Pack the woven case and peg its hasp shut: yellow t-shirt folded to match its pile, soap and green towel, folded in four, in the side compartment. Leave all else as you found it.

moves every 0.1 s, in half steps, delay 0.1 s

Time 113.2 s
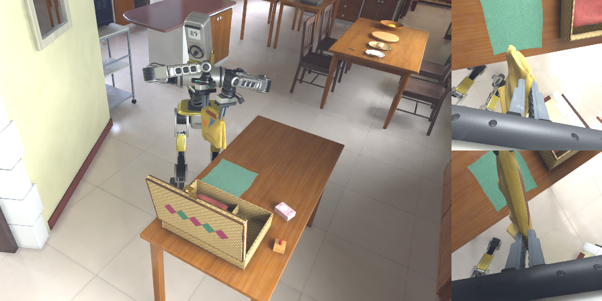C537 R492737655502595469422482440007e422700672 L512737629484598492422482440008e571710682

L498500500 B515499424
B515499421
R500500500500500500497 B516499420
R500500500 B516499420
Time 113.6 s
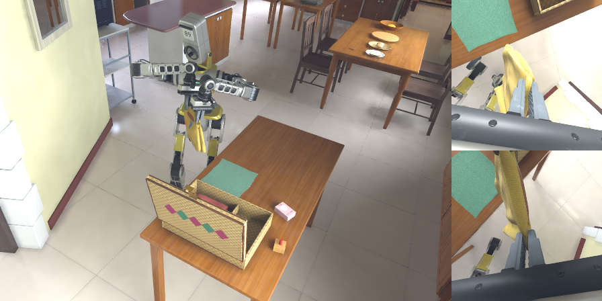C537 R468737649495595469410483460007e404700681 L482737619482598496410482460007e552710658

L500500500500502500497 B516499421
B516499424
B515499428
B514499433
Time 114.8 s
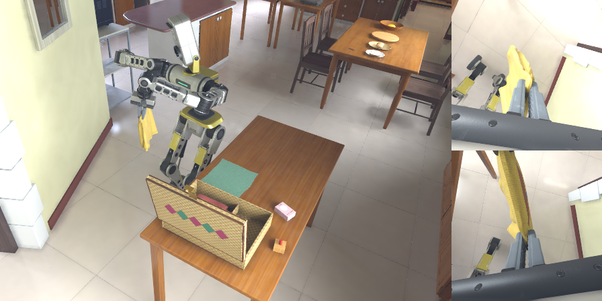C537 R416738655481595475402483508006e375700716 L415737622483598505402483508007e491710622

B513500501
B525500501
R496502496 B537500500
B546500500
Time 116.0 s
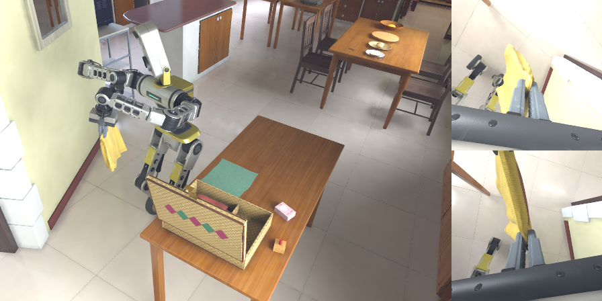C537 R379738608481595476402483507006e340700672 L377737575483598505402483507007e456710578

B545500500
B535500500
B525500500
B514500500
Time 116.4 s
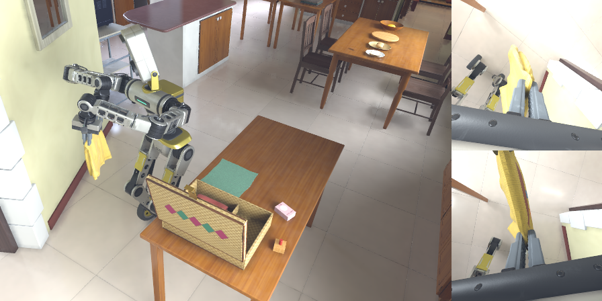C537 R367738594481595476402483507006e327700656 L366737561483598505402483507007e443710562

B504500502
B500500508
B501500516
B503500525
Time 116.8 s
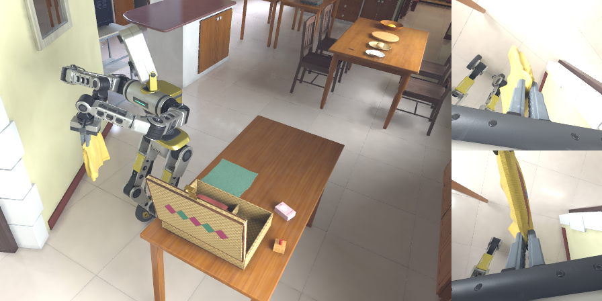C537 R368737592482595475402483506006e325700653 L367737559483598505402483505007e442710560

L500502496 B505500534
R502500498 B506500542
B507500550
L502500500 B507500557
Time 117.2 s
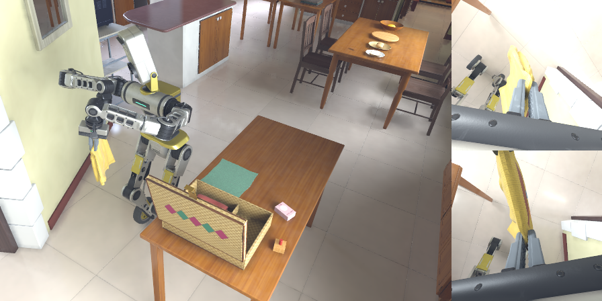C537 R376737584484595473402483495006e326700642 L378737551482598503402483494007e452710561

L502500500 B508501563
B508501568
R502500500500498500500 B509501572
B509500576
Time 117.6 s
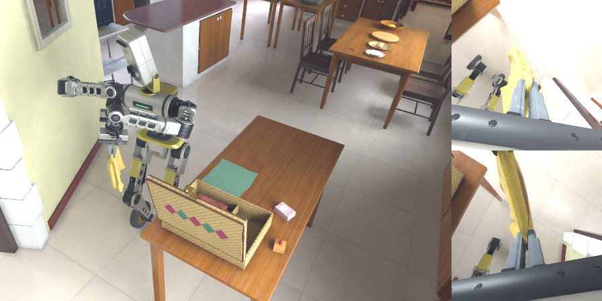C537 R393738572490595471405483476006e332700620 L402737541482598499405483475007e471710564

B509500579
L502500500 B509501581
B510501582
B510501581
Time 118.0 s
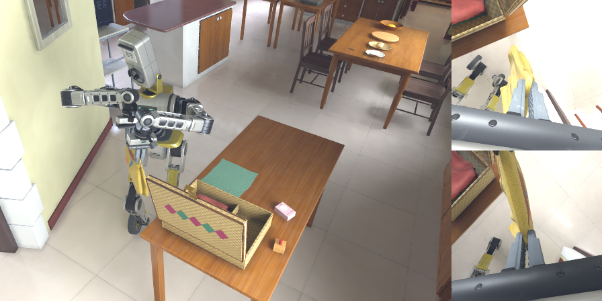C537 R415737564498595469413483453006e345700596 L432737535483598495413483453007e493710575

B510501580
B509501577
B509500574
B508500569
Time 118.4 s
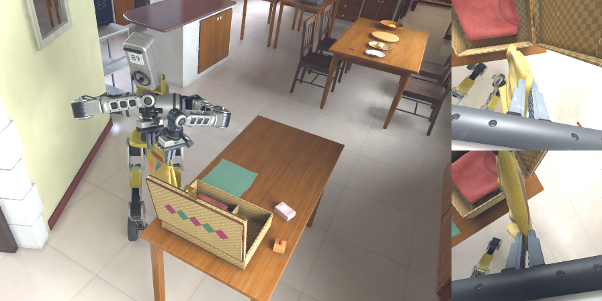C537 R440738561505595470427483434006e364700575 L463737537484598491427483434007e513711590

B508500564
L498500500500498500497 B507501559
B506501552
B505500544
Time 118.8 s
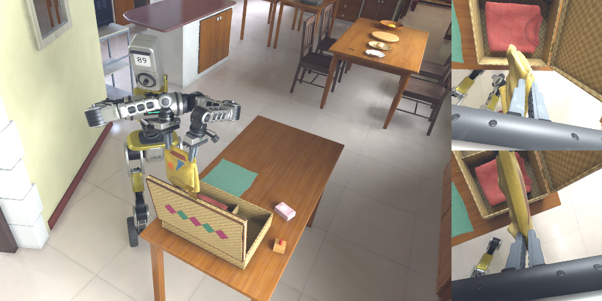C537 R459738562511595471441483421006e383700562 L486737543486598488441482421007e526711606

R498498500 B504500536
L498498498 B503500528
B502500519
R498500500 B501500510
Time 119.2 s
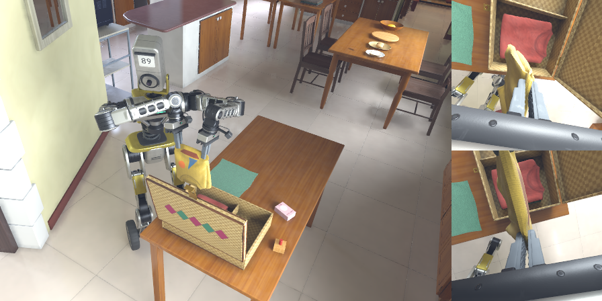C537 R469737565513595472449482416006e394700556 L497737548488598487450482415007e531710616

L498500500 B505500503
B516500500
L500502496500500500500 B532500500
B545500500
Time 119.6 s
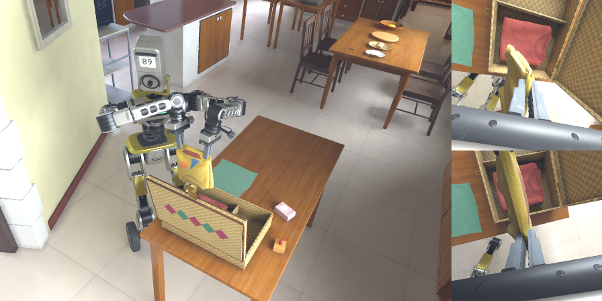C537 R471737562514595472450482415006e397700552 L500736546488598486451482415007e533710615

B551500500
B549500500
B540500500
L500498502500500500500 B526500500
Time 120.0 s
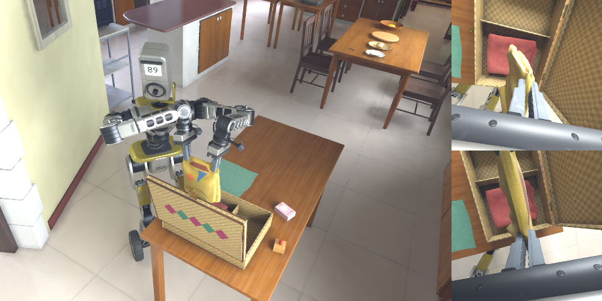C537 R479738544514595472450483415006e406700534 L508737527488598487450482415007e542710596

hold
hold
B500500500
R500500500
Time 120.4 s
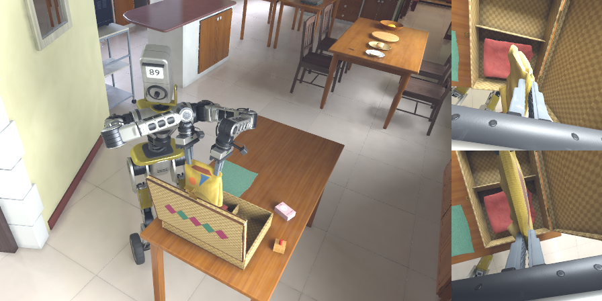C537 R482737538514595472450483415006e408701528 L511737522488598487450482415007e544710590

hold
hold
hold
hold
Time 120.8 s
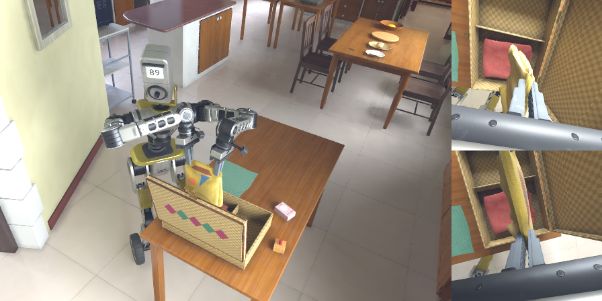C537 R482737538514595472450483415006e409701527 L511737521488598487450482415007e544710590

hold
hold
hold
hold
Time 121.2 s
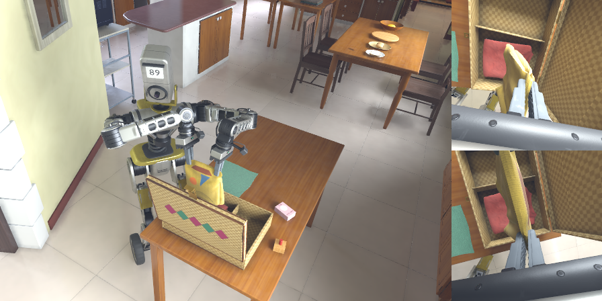C537 R482737537514595472450483415006e409701527 L511737521488598487450482415007e544710590

hold
hold
hold
hold
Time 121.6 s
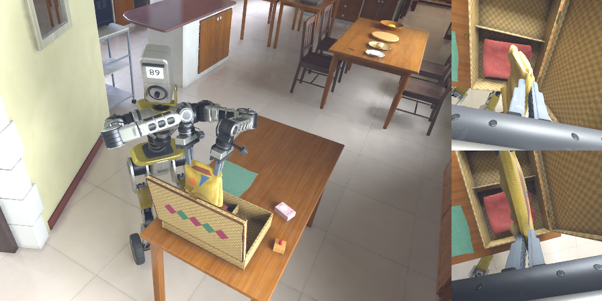C537 R482737537514595472450483415006e409701527 L511737521488598487450482415007e544710590

hold
hold
hold
hold
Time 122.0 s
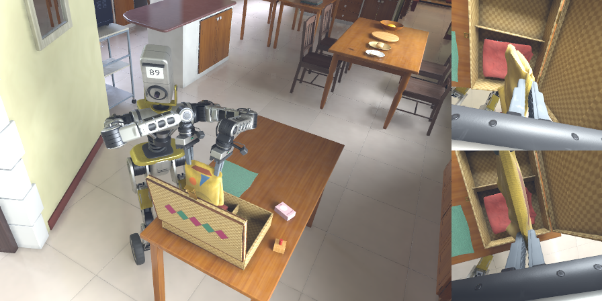C537 R482737537514595472450483415006e409701527 L511737521488598487450482415007e544710590

hold
hold
hold
hold
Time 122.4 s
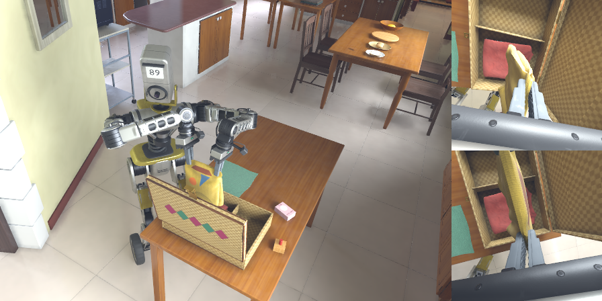C537 R482737537514595472450483415006e409701527 L511737521488598487450482415007e544710590

hold
hold
hold
hold
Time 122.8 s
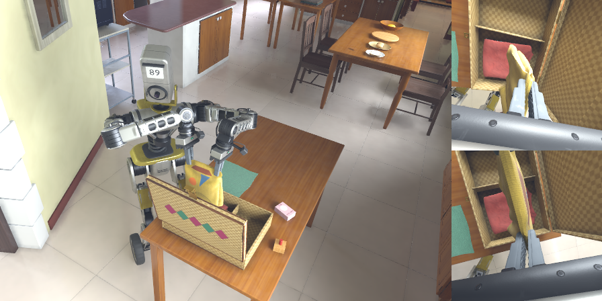C537 R482737537514595472450483415006e409701527 L511737521488598487450482415007e544710590

hold
hold
hold
hold
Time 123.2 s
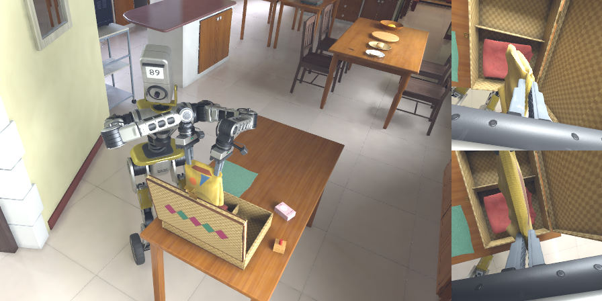C537 R482737537514595472450483415006e409701527 L511737521488598487450482415007e544710590

hold
hold
hold
hold
hold
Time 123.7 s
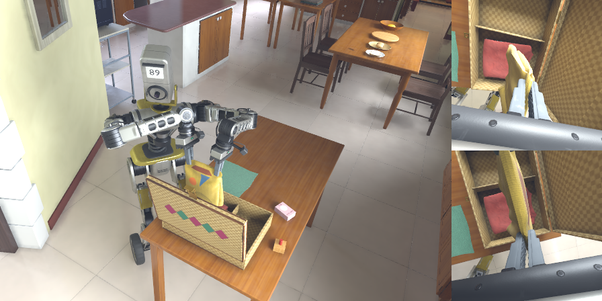C537 R482737537514595472450483415006e409701527 L511737521488598487450482415007e544710590

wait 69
R492508490496500502500 L494508490496498502500
R487514479490498504500 L487516479492498504500
R485518477490498506500 L483520477490500504500
R485518479490500508500 L485518477488500505500
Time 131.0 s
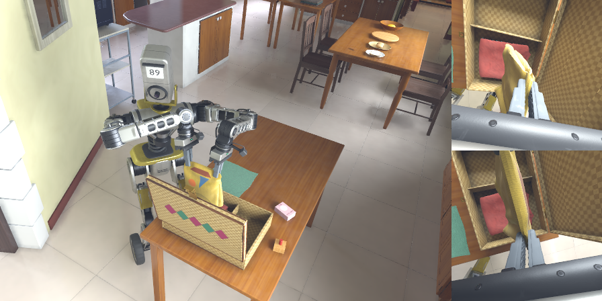C537 R481739535513594469451479415006e408701527 L510739519487598484451479415007e544712589

R487516479490500506500 L487516477488500505500
R487516479490500506500 L487518477490500508500
R485518477490500506500 L483518477490500508500
R485518477490500508500 L485518477490498506500
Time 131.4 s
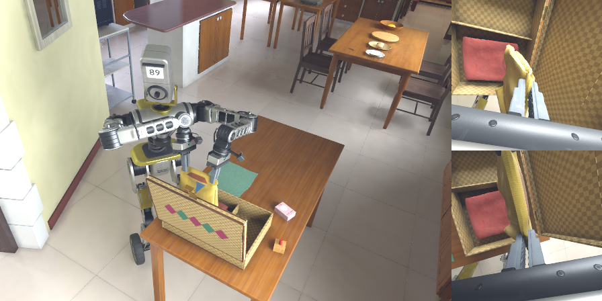C537 R478743531509592462452470417006e406702526 L506743514482595476452470418007e545715589

R485518477490500508500 L485518477490498506500
R485518475490500506500 L485518477490500506500
R485518477490500506500 L485518477490500506500
R487518479490498506500 L483520477490500506500
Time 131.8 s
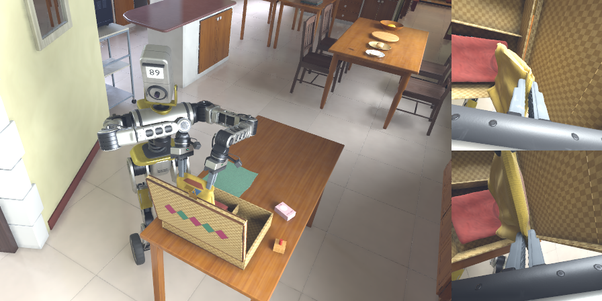C537 R474747525504589455453462420006e404703525 L503747509478593469454462420007e545718588

R487518479490500506500 L483520477488500507500
R487518481490500506500 L485518479490500506500
R491512488 L493508488494500504500
R496502496498500502500
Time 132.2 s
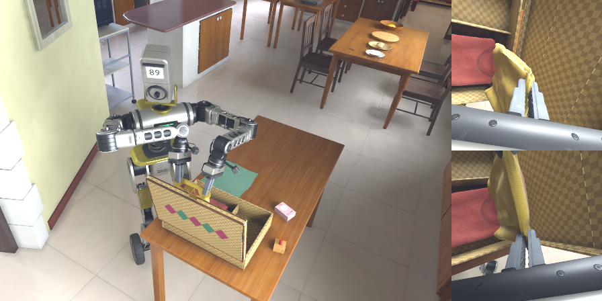C537 R471751521501586449455454423006e403704525 L499751504474589462455454423007e545722587

hold
hold
hold
R500500500 L500500500
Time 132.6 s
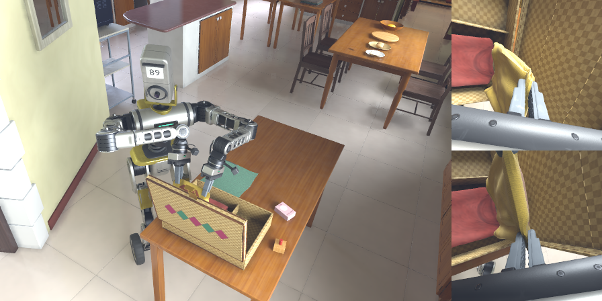C537 R471751521500585448456453424006e403704525 L499751504474588461456453424007e545723587

hold
hold
hold
hold
